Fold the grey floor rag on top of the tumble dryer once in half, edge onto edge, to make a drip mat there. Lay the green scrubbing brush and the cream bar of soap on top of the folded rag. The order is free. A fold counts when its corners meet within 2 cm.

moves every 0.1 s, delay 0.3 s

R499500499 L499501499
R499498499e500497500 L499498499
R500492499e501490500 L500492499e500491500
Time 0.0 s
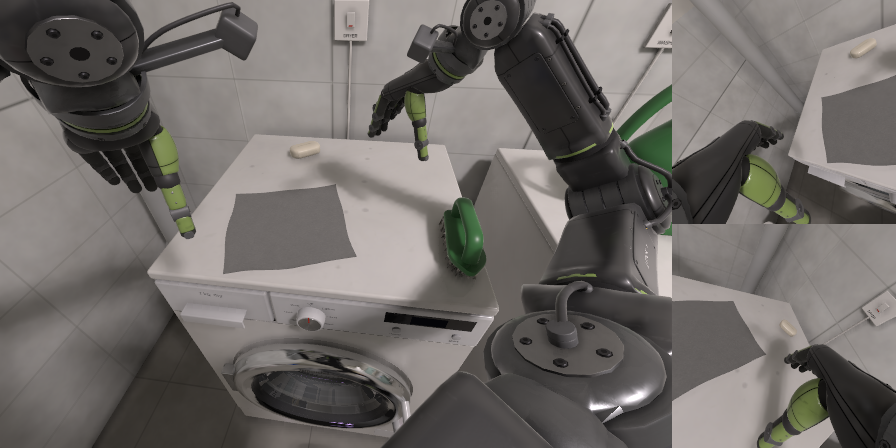C541 R526558370500600500439501579096t515488623i521606624m504606625r487607622l472604602e592560326 L452551319500600500560500420096t515512623i521394624m504394625r487393622l472396602e406514251

R500483499e499484501 L500483499e501483500
R499476499e496482503 L500477499e501479500
R499475499e495480504 L499476499e501478500
R499478499e497481502 L499479499e500479500
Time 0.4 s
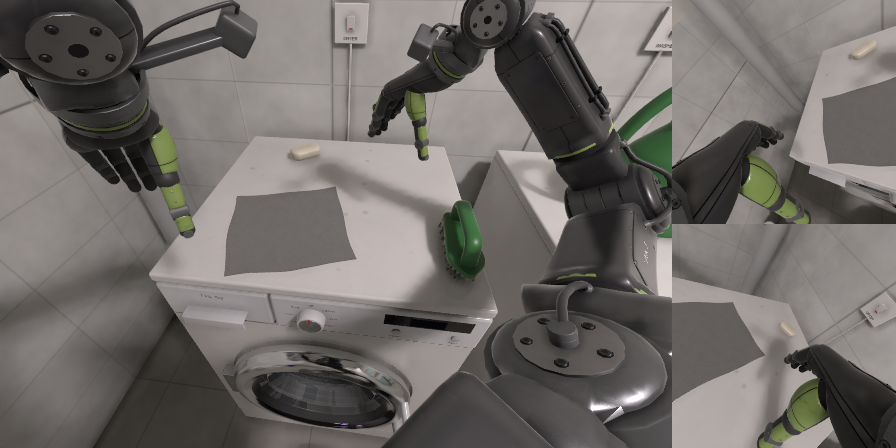C541 R527558370500600499439501579096t515488623i521606624m504606625r487607622l472604602e591560326 L452550319500600500560500420096t515512623i521394624m504394625r487393622l472396602e407514250

R500480499e500479500 L500481499e500479500
R500484499e504478497 L500484499e499480500
R500490499e507480494 L500490499e499485500
L499497499e499494500
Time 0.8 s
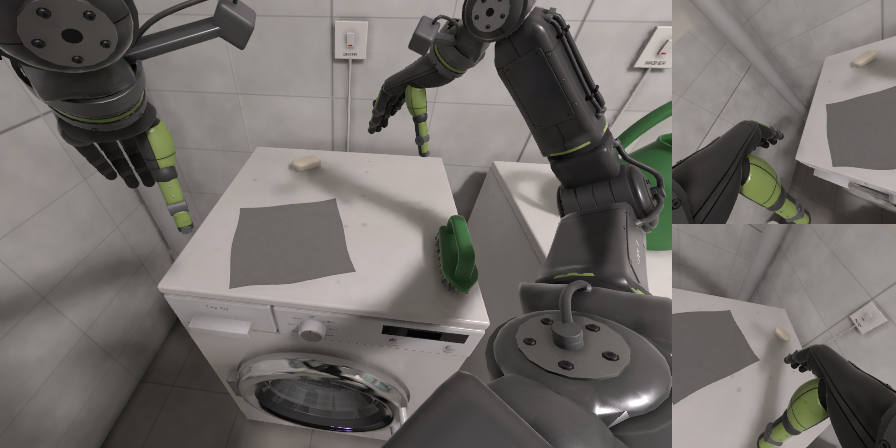C541 R526557370500600499439501579096t515488623i521606624m504606625r487607622l472604602e590560327 L452549319500600500560500420096t515512623i521394624m504394625r487393622l472396602e407514250

hold
hold
hold
hold
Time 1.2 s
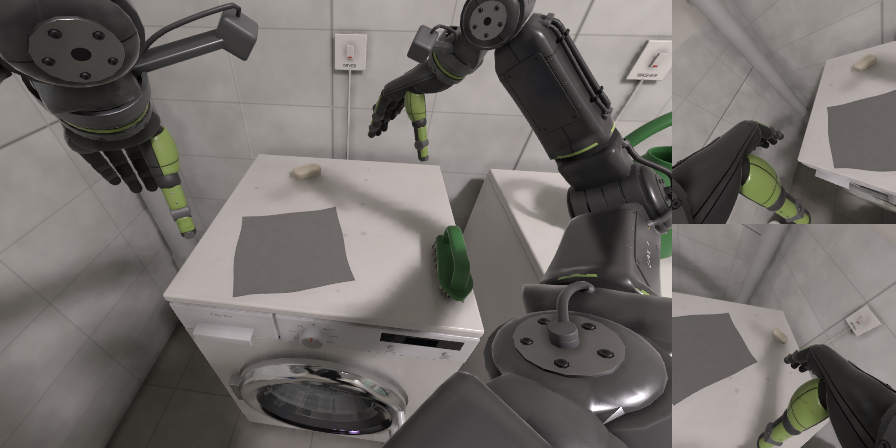C541 R526558370501600499439501579096t515488623i521606624m504606625r487607622l472604602e592559325 L452551319500600500560500420096t515512623i521394624m504394625r487393622l472396602e407514251

R495507498500501500500t500510501i500490501m500489500r500489500l500492504 L499510505500504500500t500490501i500510501m500511500r500511500l500508504
R490516498501502500500t500512501i500488501m500488500r500488500l500491505 L499521514501509500500t500489501i500512501m500512500r500512500l500509505
R484525499501502500500t500513501i500487501m500488500r500489500 L498531522501513500500t500487501i500513501m500512500r500512500
R480532498501503501500t500512500i500489500m500488500r500488500l501493503 L498537527501516500500t500488500i500511500m500512500r500512500l501507503
R479536498501504501500t500512500i500489500m500488500r500488500l501491503 L498541530501518500500t500488500i500511500m500512500r500512500l501509503
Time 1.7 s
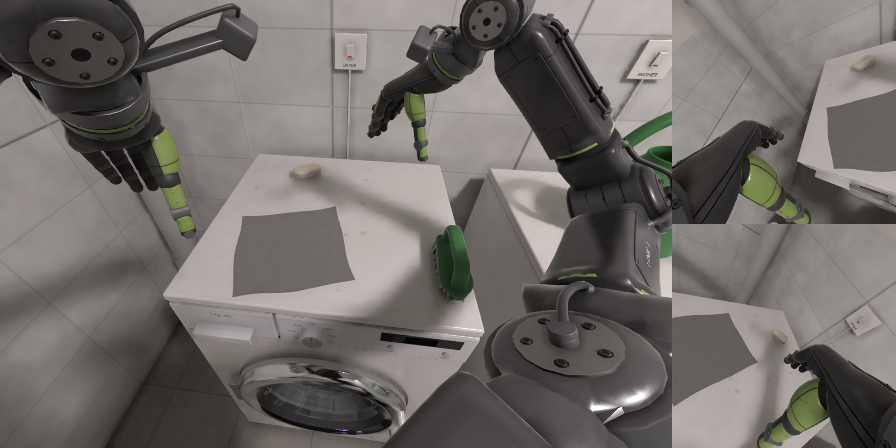C541 R525560370500600500440501580092t515493624i521599626m504600625r488600622l472600605e593559325 L452554321500600500557500418092t515507624i521401626m504400625r488399622l472400605e405517252

R479536498501504500500t500512500i500490500m500488500r500488500l501490502 L498541530501518500500t500488500i500510500m500512500r500512500l501510502e495529511
R478536497501504500500t500511500i500489500m500488500r500488500l500487501 L498542530501518500500t500489500i500511500m500512500r500512500l500513501e498528511
R478536497501504501500t500510500i500489500m500489500r500489500l500489500 L498542530502518500500t500490500i500511500m500511500r500511500l500511500e499529510
R478537497501504501500t500503500i500498500m500499500r500495500 L498542530502518500500t500492500i500505500m500505500r500505500l500509500
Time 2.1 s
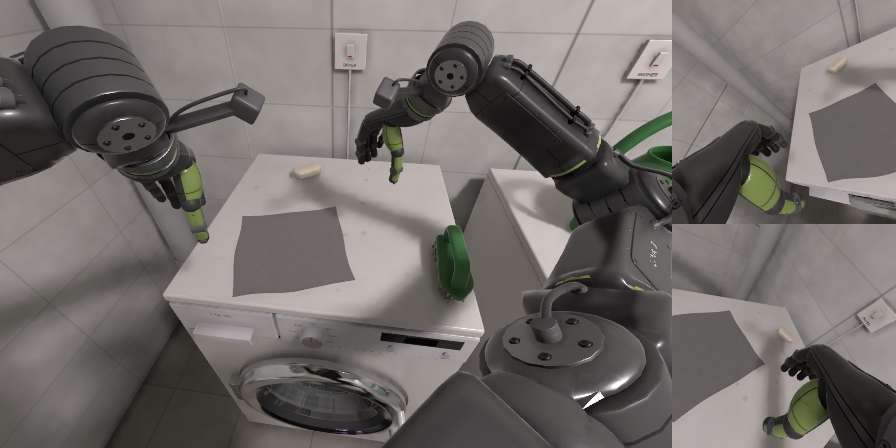C541 R517575370500600501444499583061t515509624i521584626m504585625r488585622l473589609e593562324 L451570333500600501535501406061t515492624i521416626m504415625r488415622l473411609e403530257

R478537497501504501500t501514498i500493499m500496499r500497500l500496500 L498541530501518500500t500498500i500504500m500503500r500503500l500504500
R478535497501503501500t500503500i500498500m500498500 L498541530501518500500t500501500
R480533498501503500500t500509498i500492498m500495499 L498540528502517500500t500497499i500504499m500503499
R485525498501503500500t499496500i500501500m500499500r500499500 L498531522502513500500t500500499i500501500m500501500
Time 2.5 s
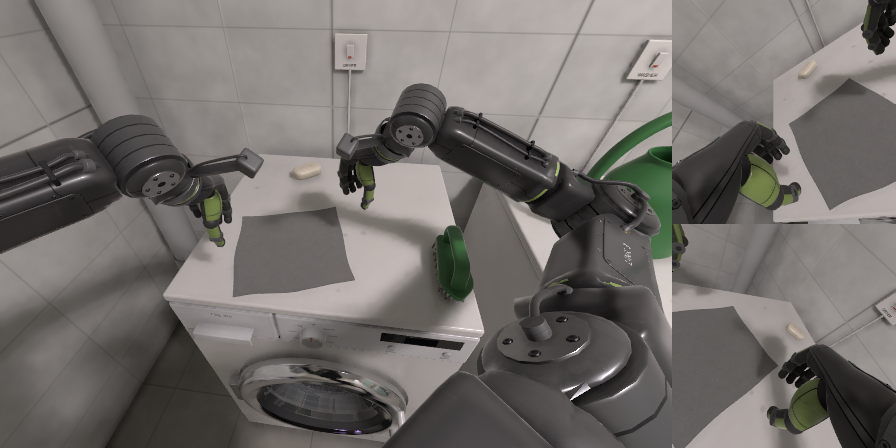C541 R507591369499600502449498586042t515518624i521575626m504576625r488574622l473577609e589570326 L451588347500600502508502400039t515480625i521426626m504426625r488426622l473424609e404544262

R490517498i500501500 L499522516501510500500t500495500i500502500m500501500
R496508498500501500500t500495501i500503501 L499511508t500500501i500499500m500499500
L499503501501501500500i500499500
Lt500501500
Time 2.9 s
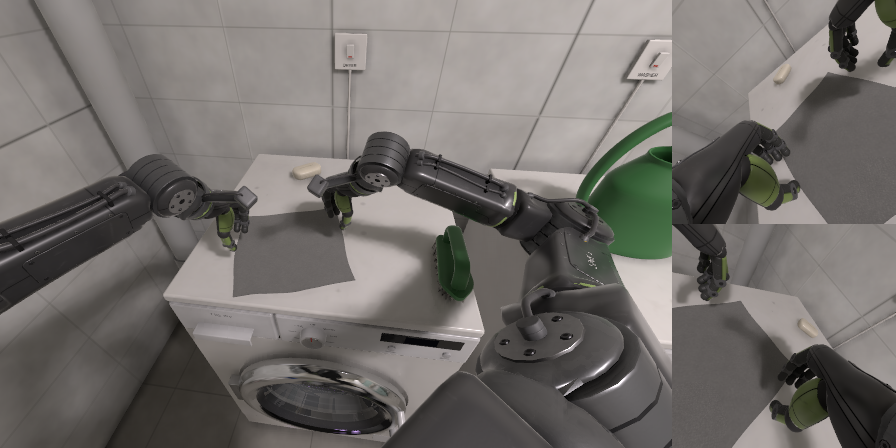C541 R500604368499600503453497588032t515525623i521570625m504572625r488573622l473575609e584578328 L450603359501600503485503401036t515479624i521429625m504428625r488427622l473425609e409555267

hold
L500500499
hold
hold
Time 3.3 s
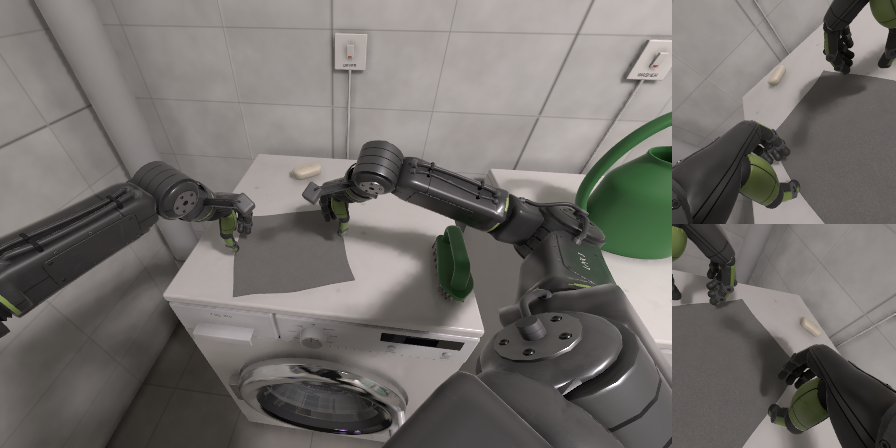C541 R499605368499600503454497589036t515521624i521572625m504572625r488573622l473575609e583578328 L450605360501600503482503402036t515479624i521428626m504427625r488427622l473425609e409556267

L500500498
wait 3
R499501499
Re503488502
Re507479502
Re506479502
R500500498e506482501
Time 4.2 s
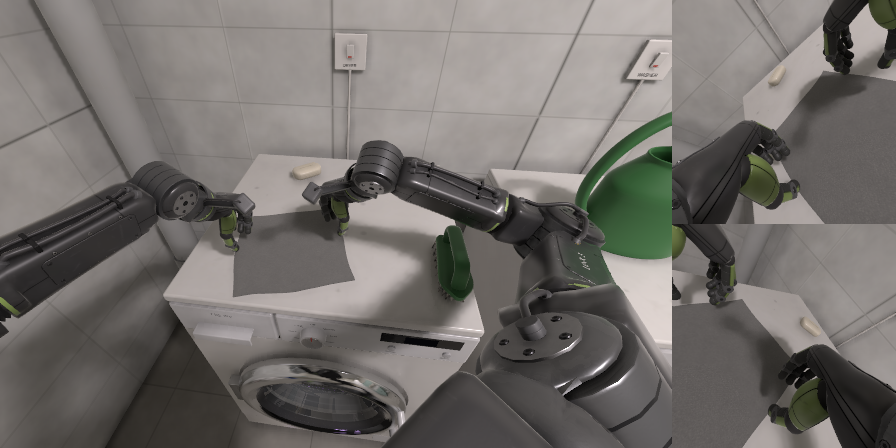C541 R499605368499600503454497589036t515521624i521572625m504572625r488573622l473575609e584576328 L450605360501600503482503402036t515479624i521428626m504427625r488427622l473425609e409556267

Re504484501
Re503484501
Re502486501
Re503488500
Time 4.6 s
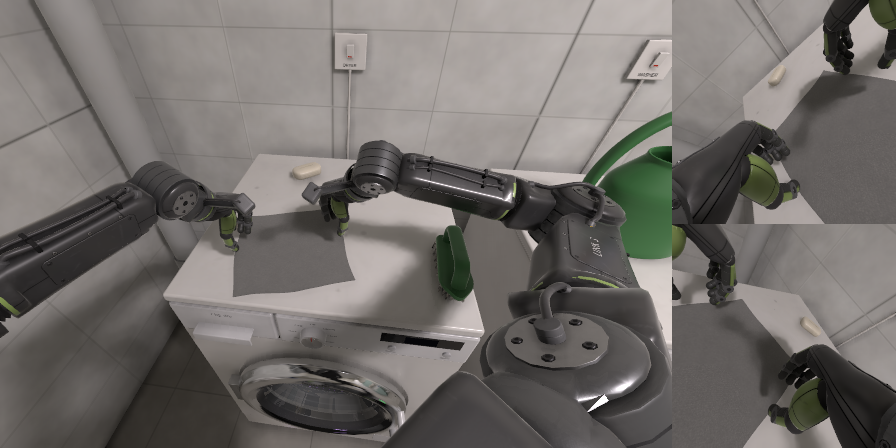C541 R499605368499600503454497589036t515521624i521572625m504572625r488573622l473575609e586568329 L450605360501600503482504402036t515479624i521428626m504427625r488427622l473425609e409556267

Re503488500
Re500488501
Re500490501
Re500490501
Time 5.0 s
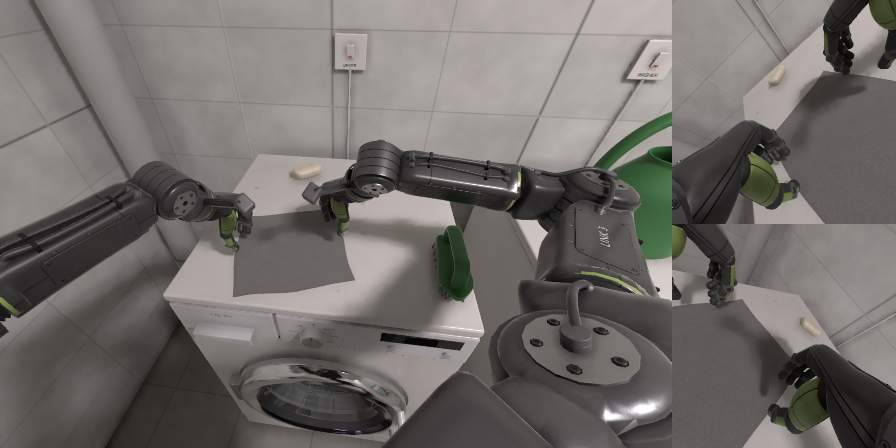C541 R499605368499600503454497589036t515521624i521572625m504572625r488573622l473575609e586562329 L450605360501600503482504402036t515479624i521428626m504427625r488427622l473425609e409556267

hold
hold
R500500499
hold
